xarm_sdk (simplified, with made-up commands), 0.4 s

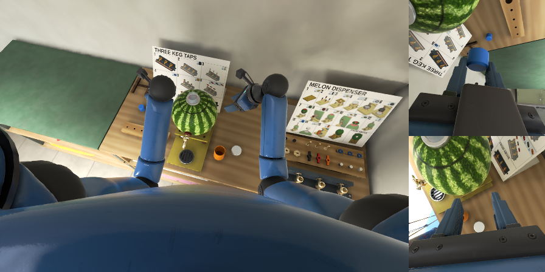R 525 -66 325, 25 48 -84, 88 -48 -2, 50. L 505 226 346, 42 31 -85, -65 76 -4, 35. Base. Camera 89 6 962, 40 4 -91, 9 -100 0
right.set_servo_cartesian([524.9, -66.5, 324.8, -178.9, -32.4, 60.7])
right.set_gripper_position(450)
left.set_servo_cartesian([505.2, 225.7, 345.9, -177.1, 31.1, -137.9])
left.set_gripper_position(312)
base.move(0.0, 0.0, 0.0)

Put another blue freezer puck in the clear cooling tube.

left.set_servo_cartesian([509.5, 127.7, 395.2, -175.7, 33.0, -158.7])
left.set_gripper_position(269)
base.move(-0.1, 0.0, 0.0)
